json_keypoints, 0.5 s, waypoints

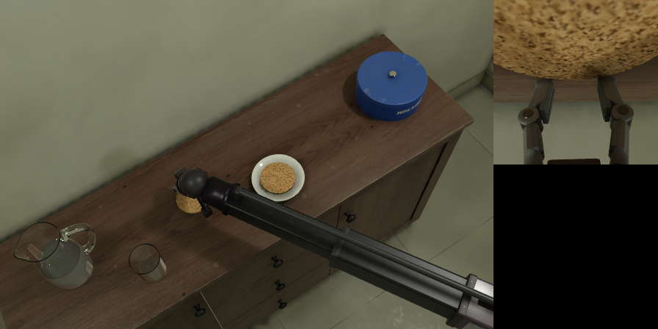R 1005 523 17, 56 8 -82, -14 99 0, 35. Camera 275 620 1286, 46 -19 -86, -52 -85 -9
{"arm": {"points": [937.8, 513.6, 115.3, 1009.2, 495.2, 16.7, 1001.7, 550.0, 16.5]}}

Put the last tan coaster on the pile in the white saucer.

{"arm": {"points": [872.1, 503.8, 114.9, 943.1, 485.4, 16.1, 935.6, 540.1, 15.9]}}
